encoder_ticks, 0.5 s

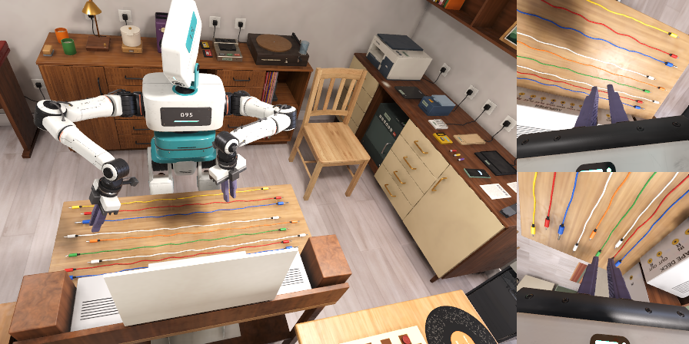R joints 118 44 -119 99 -94 91 -62, 514 -344 148, 15 -40 -91, 93 36 0, 19. L joints 115 25 -98 88 105 -98 88, 489 132 218, 7 12 -99, -45 89 7, 20. Torso joints 306. Base. Camera 1222 -79 1151, -65 27 -71, 23 96 16
3393,2554,693,3170,982,3083,1341,19,3354,2338,932,3054,3244,938,3052,20,306,0,0,2048

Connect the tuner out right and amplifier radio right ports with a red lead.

3322,2507,681,3008,977,3054,1349,19,3329,2378,846,3038,3165,967,3210,20,305,0,0,2048
